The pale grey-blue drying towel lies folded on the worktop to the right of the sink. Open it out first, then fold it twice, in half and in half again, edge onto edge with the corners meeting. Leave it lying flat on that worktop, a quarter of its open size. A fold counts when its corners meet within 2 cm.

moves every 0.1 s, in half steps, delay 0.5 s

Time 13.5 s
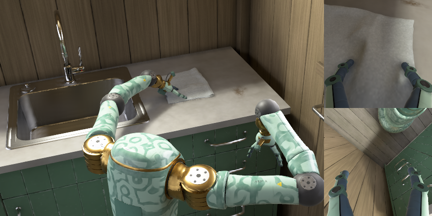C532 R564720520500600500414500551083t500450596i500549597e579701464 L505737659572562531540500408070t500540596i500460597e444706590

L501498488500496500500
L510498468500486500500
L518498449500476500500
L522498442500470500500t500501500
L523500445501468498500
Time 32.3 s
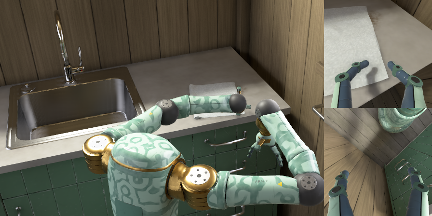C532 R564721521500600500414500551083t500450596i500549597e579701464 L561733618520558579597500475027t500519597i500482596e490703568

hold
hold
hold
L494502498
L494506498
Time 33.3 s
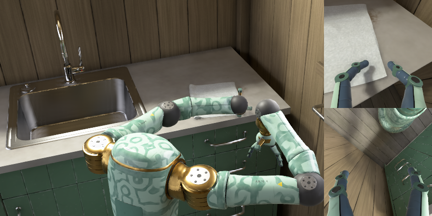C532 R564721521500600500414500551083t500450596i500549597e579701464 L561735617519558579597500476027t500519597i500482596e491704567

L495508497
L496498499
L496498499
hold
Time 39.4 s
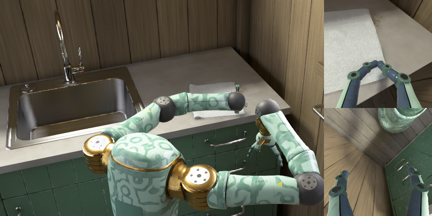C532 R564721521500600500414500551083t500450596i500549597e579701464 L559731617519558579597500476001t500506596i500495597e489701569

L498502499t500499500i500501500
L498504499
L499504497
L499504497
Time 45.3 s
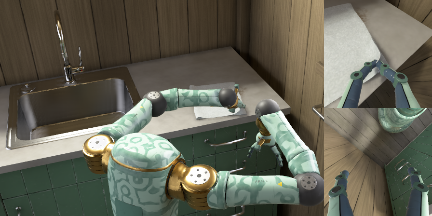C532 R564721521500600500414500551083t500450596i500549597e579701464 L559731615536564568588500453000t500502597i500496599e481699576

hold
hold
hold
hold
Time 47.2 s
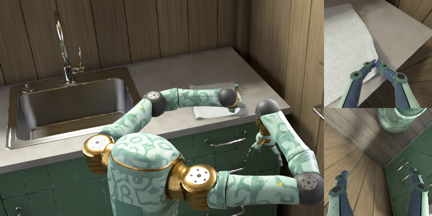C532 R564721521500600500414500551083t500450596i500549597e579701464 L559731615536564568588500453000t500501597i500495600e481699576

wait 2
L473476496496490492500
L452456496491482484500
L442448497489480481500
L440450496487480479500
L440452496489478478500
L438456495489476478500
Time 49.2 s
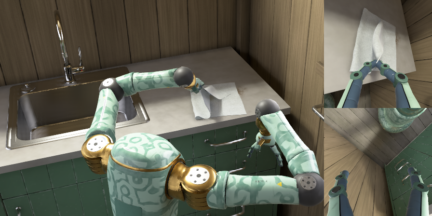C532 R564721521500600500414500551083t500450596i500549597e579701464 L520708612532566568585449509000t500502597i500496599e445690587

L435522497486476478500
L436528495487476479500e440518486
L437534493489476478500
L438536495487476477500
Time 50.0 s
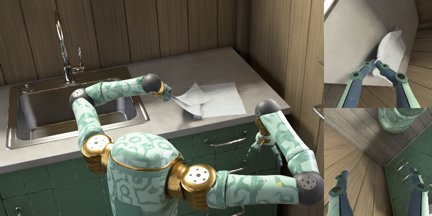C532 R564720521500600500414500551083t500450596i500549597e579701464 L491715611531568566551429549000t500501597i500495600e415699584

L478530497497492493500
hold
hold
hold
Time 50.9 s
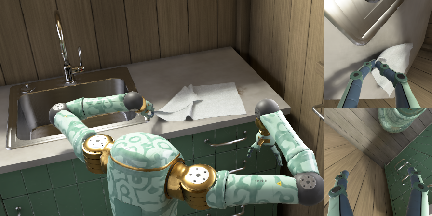C532 R564720521500600500414500551083t500450596i500549597e579701464 L477729610531570565530428563000t500501596i500495600e401706577

hold
L489504498
L478510497
L472512495
L473512494
L473512494
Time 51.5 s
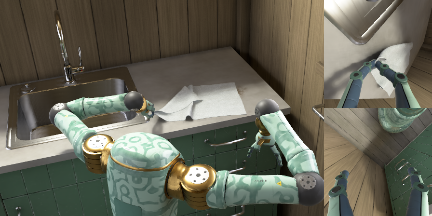C532 R564720521500600500414500551083t500450596i500549597e579701464 L477729610531570565530428563000t500501596i500495600e402706577

L475512495
L485506497
L494502498
hold
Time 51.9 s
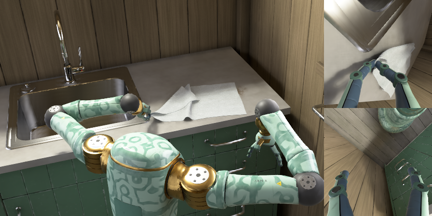C532 R564720521500600500414500551083t500450596i500549597e579701464 L473731609531570565530428563000t500501596i500495600e398707575

hold
hold
Lt500494496i500517490
Lt500505499i500503495
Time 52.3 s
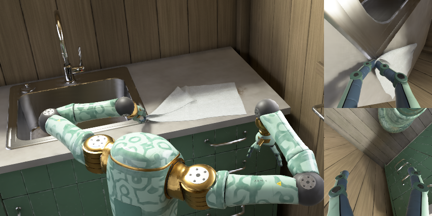C532 R564720521500600500414500551083t500450596i500549597e579701464 L469733609531570565530428563000t500501596i500495600e394707571

Lt500512500i500493497
Lt500513500i500492497
Lt500512500i500491498
Lt500504500i500495500
hold
L497498498
L485494494
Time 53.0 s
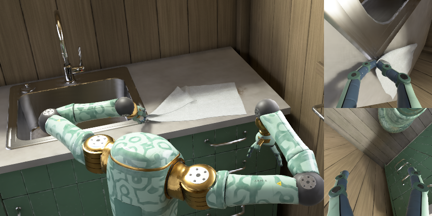C532 R564720521500600500414500551083t500450596i500549597e579701464 L469733609531570565530428563004t500508596i500493597e394707571

L474486492
L477466492
L486448495500502500500
L503452502504510505500
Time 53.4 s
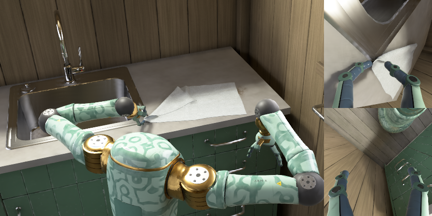C532 R564720521500600500414500551083t500450596i500549597e579701464 L469733609531570565530428563017t500514596i500486597e393707571

L519466508509518511500
L530478513513524513500
L536486515516528516500
L538488516517530518500
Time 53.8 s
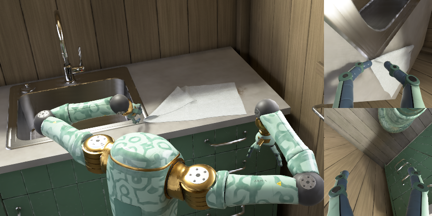C532 R564720521500600500414500551083t500450596i500549597e579701464 L465728608531570565530428563017t500514596i500486597e390707567

L539488517515530517500
L539488517515530517500
L538490516515530517500
L538490516515530517500e529490522
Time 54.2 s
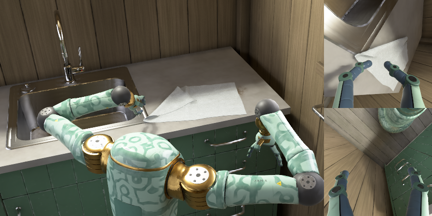C532 R564720521500600500414500551083t500450596i500549597e579701464 L471722611535567565547427550017t500514596i500486597e394705571

L538490516515530517500e529488522
L534494518515532517500
L530502523517532518500
L528506526518530517500
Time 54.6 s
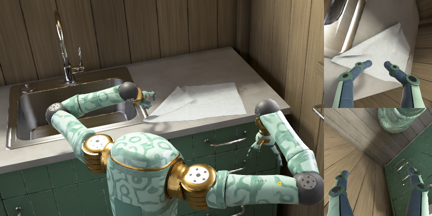C532 R564720521500600500414500551083t500450596i500549597e579701464 L479719615541565564565430529017t500514596i500486597e401705577

L526506525516530516500
L526506525515530517500
L528506526515530517500
L528506526515530517500
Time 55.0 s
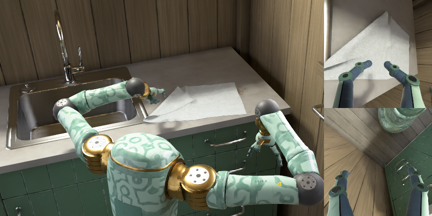C532 R564720521500600500414500551083t500450596i500549597e579701464 L487719619547564561578438505017t500514596i500486597e406703580

L526506525515530517500
L526506525515530517500
L526506525517530518500
L525506527517530518500
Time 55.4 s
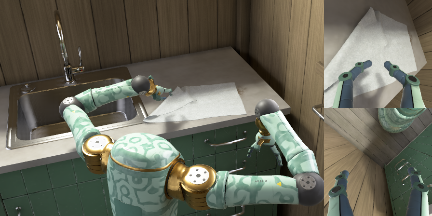C532 R564720521500600500414500551083t500450596i500549597e579701464 L493720624552563558584448483017t500514596i500486597e410703582

L527506528515530517500
L528506526515530517500
L526506525516530516500
L526506525516530516500
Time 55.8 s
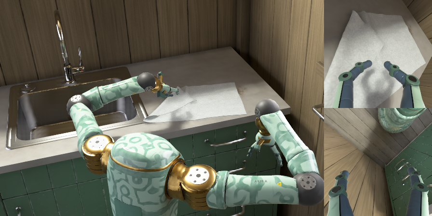C532 R564720521500600500414500551083t500450596i500549597e579701464 L500722631556565552582464456017t500514596i500486597e417703585

L526506525515530517500
L528504526517530518500
L525504524515530517500
L515502513509518511500
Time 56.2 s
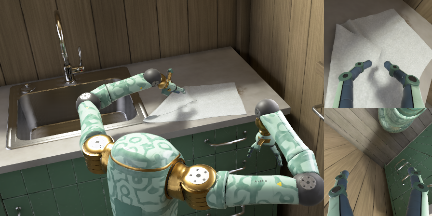C532 R564720521500600500414500551083t500450596i500549597e579701464 L505724636558566547575479437017t500514596i500486597e423703587

hold
hold
hold
hold
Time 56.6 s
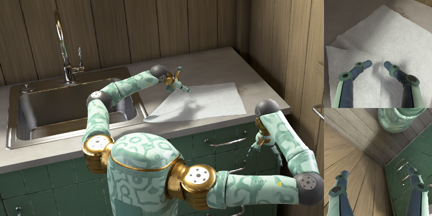C532 R564720521500600500414500551083t500450596i500549597e579701464 L512725643559569541558497419017t500514596i500486597e435703589

L503508499501486498500t500505500i500495500
L507518500502472497500e512492501
L510524500504466498500e513496499
L508524498504466498500e521502502
L510524500502466497500
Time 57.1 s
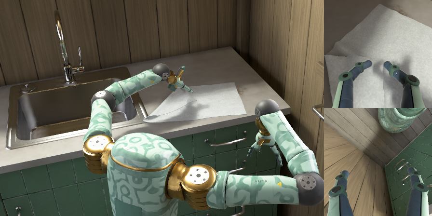C532 R564720521500600500414500551083t500450596i500549597e579701464 L513725643559570540557500418017t500514596i500486597e436703589

L510518500503468495500
L504512498502480497500
hold
hold
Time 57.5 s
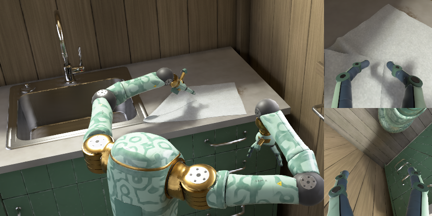C532 R564721521500600500414500551083t500450596i500549597e579701464 L515730644551568553572500430026t500519596i500482597e438703589

hold
L498504499500512500500
L496508499500522500500
L493510500500524500500
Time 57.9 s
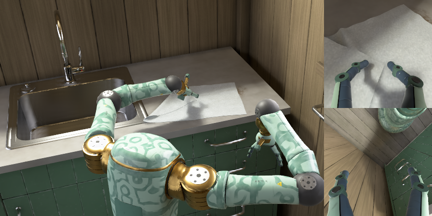C532 R564721521500600500414500551083t500450596i500549597e579701464 L516733644542566562583499444027t500519596i500481597e441703589

L493510500500520500500
L497510498
L498510499
L498506499
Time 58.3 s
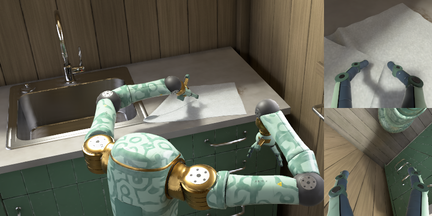C532 R564721521500600500414500551083t500450596i500549597e579701464 L516734644546566560580500440027t500519596i500481597e440704590

hold
hold
Lt500496500i500505500
hold
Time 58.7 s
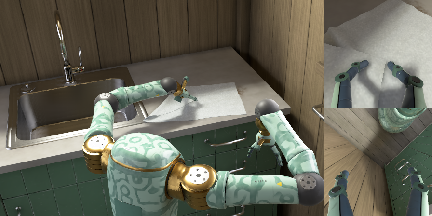C532 R564720521500600500414500551083t500450596i500549597e579701464 L516736644552566554572499431027t500519596i500481597e438706590

Lt500496500
Lt500496500i500505500
Lt500496500i500505500
Lt500496500i500505500
Lt500496500i500505500
Lt500496500i500505500
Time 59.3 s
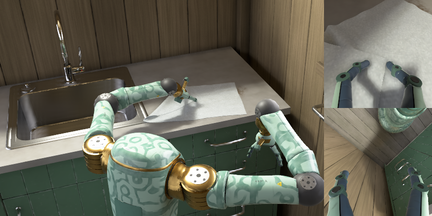C532 R564720521500600500414500551083t500450596i500549597e579701464 L516737644552566554573500431021t500516596i500484597e438706590

Lt500496500i500505500
Lt500496500i500505500
Lt500496500i500506500
Lt500495500i500506499
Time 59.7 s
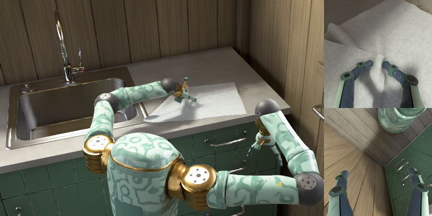C532 R564720521500600500414500551083t500450596i500549597e579701464 L516737644552566554573500431012t500512596i500489597e438706590

Lt500495500i500507499
Lt500494500i500508499
Lt500493499
Lt500493497i500510496
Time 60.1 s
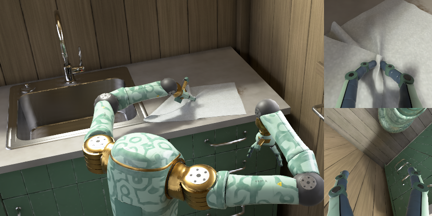C532 R564720521500600500414500551083t500450596i500549597e579701464 L516737644552566554573500431002t500507597i500494598e438706590

Lt500487494i500518491
Lt500483491i500524486
L496494499
L493482500
L492472502
L489468502
L490474500
hold
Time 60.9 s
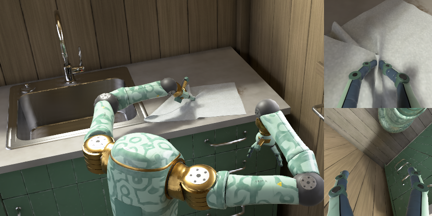C532 R564721521500600500414500551083t500450596i500549597e579701464 L516737644552566554573500431000t500506598i500494599e438706590

L498496499
L498498499
hold
hold
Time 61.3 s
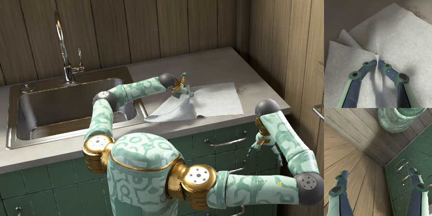C532 R564720521500600500414500551083t500450596i500549597e579701464 L514732645552566554573500431000t500505598i500494599e437704589

L503510495
L510524492
L511530491
L510526492
L503516495
L499506497
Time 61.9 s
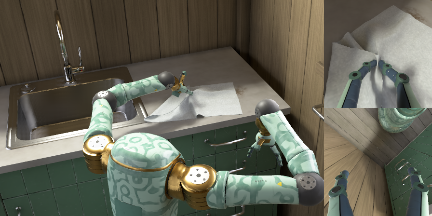C532 R564720521500600500414500551083t500450596i500549597e579701464 L514731645552566554573500431000t500505598i500494599e437703589

L499502497500502500500
hold
L498502499500500500500
hold
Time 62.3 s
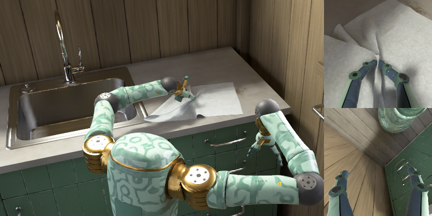C532 R564720521500600500414500551083t500450596i500549597e579701464 L516736644552566554573499431000t500505598i500494599e439706590

hold
Lt500484491i500523486
Lt500491494i500515491
Lt500506498i500497497
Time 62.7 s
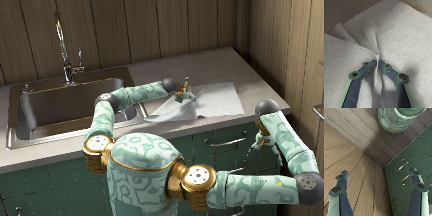C532 R564720521500600500414500551083t500450596i500549597e579701464 L517737644552566554572500431000t500505598i500494599e439706590

Lt500515499i500485498
L498500496t500517499i500483498
Li500481499
Lt500508499i500485499
Lt500502500i500490499
L498496499t500499500
L498488499t500496500i500505500
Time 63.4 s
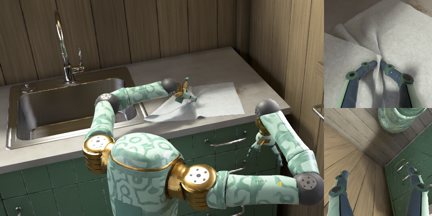C532 R564721521500600500414500551083t500450596i500549597e579701464 L517737644552566554572500431007t500510597i500493597e439706590

L497478498t500492499i500514499
L497472498t500489497i500521496
L498472499t500499500i500501501
L499484497t500506501i500495502
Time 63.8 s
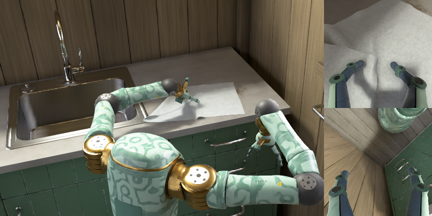C532 R564720521500600500414500551083t500450596i500549597e579701464 L517737644552566554572500431039t500524596i500474596e439706590

hold
hold
hold
L494502501500502500500t500495500i500505500
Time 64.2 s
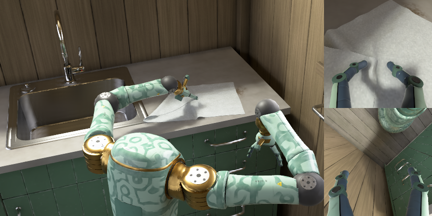C532 R564720521500600500414500551083t500450596i500549597e579701464 L517734644552566554572500431022t500516595i500483595e438705590

L492506502t500495500i500505500
L492508502500502500500
L492508502500504500500t500496499i500506498
L489508502t500500501i500501500
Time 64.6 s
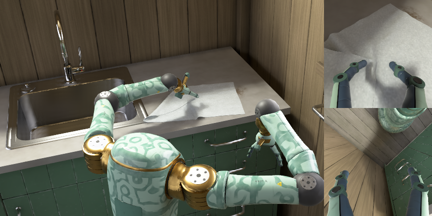C532 R564720521500600500414500551083t500450596i500549597e579701464 L517732644552566554572500431032t500522596i500479597e439704589

L490506500501502498500t500500501
L494504498t500501501
L498500499500502500500
L498498499
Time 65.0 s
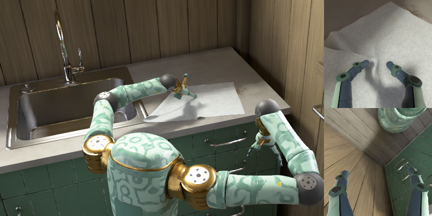C532 R564720521500600500414500551083t500450596i500549597e579701464 L515734645553566553571500429022t500517596i500484596e438705590

hold
hold
hold
L498502499
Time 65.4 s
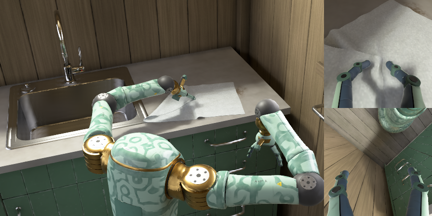C532 R564720521500600500414500551083t500450596i500549597e579701464 L514735645554566553570500429022t500517597i500484597e436706589

L500506500
L501508498
L501508498
L498506499
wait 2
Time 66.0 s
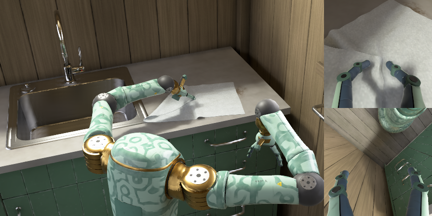C532 R564720521500600500414500551083t500450596i500549597e579701464 L514735645554566552570500428022t500517597i500484597e437706590

hold
hold
hold
L499496497
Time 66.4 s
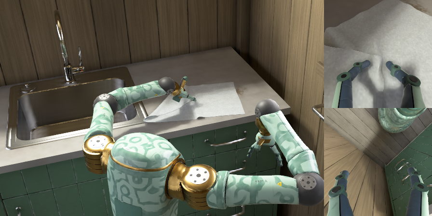C532 R564720521500600500414500551083t500450596i500549597e579701464 L515737645554566552570500428022t500517597i500484597e437707590

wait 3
Lt500494499i500505500
hold
Lt500494500i500505500
Lt500495500i500505500
Lt500495500i500505500
Lt500495500i500505500
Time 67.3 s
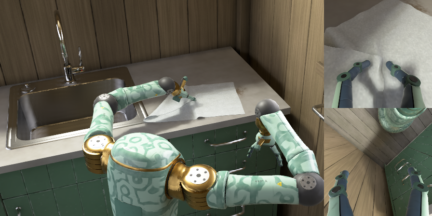C532 R564720521500600500414500551083t500450596i500549597e579701464 L515737645554566552570500428022t500517597i500484597e437707590

Lt500495500i500505500
Lt500495500i500505500
Lt500495500i500505500
Lt500494499i500507499
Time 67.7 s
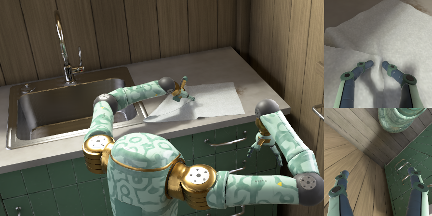C532 R564720521500600500414500551083t500450596i500549597e579701464 L515737645554566552570500428010t500510597i500489597e437707590

Lt500493499i500508499
Li500509499
Lt500493497i500510496
Lt500487494i500518491
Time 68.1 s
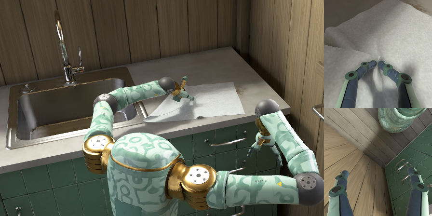C532 R564720521500600500414500551083t500450596i500549597e579701464 L515737645554566552570500428001t500505597i500493598e437707590

Lt500482490i500524485
Li500524486
L496494499
L493484500
L493476500
L493474500
L496480499
hold
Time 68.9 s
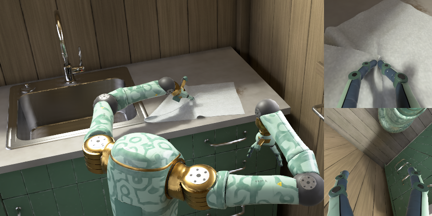C532 R564720521500600500414500551083t500450596i500549597e579701464 L515736645554566552570500428000t500504599i500494599e437707590

hold
L497498498
hold
L499504497
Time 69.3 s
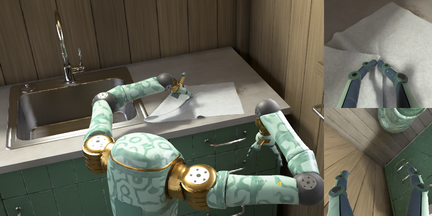C532 R564720521500600500414500551083t500450596i500549597e579701464 L514732646554566552570500428000t500504599i500494599e437705589

L503516495
L507524493
L507526493
L504520493e507504500
hold
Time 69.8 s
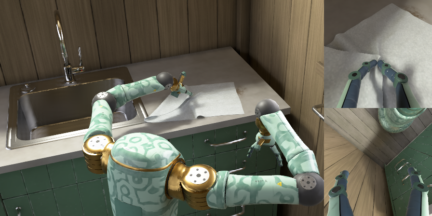C532 R564720521500600500414500551083t500450596i500549597e579701464 L514732646554566552570500428000t500504599i500494599e436705589

hold
hold
L498498499500500500500
hold
